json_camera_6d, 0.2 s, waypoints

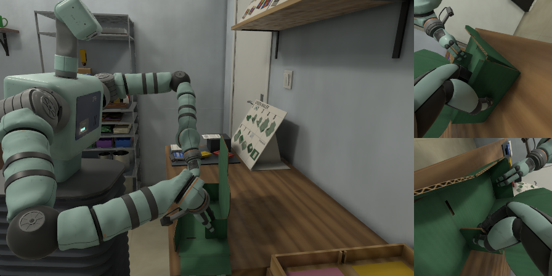R 12 244 768, 44 86 27, -6 -27 96, 0, tips 13 33 104, 18 42 105, 2 43 105. L -26 191 977, 29 93 21, -6 -20 98, 6, tips 12 -33 103, 18 -51 105, 4 -52 105. Camera 1276, 2 -96 -27
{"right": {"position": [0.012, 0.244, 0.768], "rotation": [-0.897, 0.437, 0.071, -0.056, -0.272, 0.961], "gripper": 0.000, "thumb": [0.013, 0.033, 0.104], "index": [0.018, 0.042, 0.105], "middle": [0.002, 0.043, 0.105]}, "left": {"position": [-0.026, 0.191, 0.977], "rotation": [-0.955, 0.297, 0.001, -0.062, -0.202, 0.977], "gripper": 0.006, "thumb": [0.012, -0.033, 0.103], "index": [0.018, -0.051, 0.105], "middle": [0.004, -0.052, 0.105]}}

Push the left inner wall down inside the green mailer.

{"right": {"position": [0.012, 0.246, 0.769], "rotation": [-0.899, 0.432, 0.068, -0.058, -0.271, 0.961], "gripper": 0.000, "thumb": [0.017, 0.059, 0.091], "index": [0.016, 0.024, 0.095], "middle": [0.003, 0.037, 0.102]}, "left": {"position": [-0.022, 0.191, 0.977], "rotation": [-0.921, 0.388, 0.017, -0.063, -0.193, 0.979], "gripper": 0.000, "thumb": [0.012, -0.036, 0.102], "index": [0.018, -0.048, 0.104], "middle": [0.004, -0.051, 0.105]}}
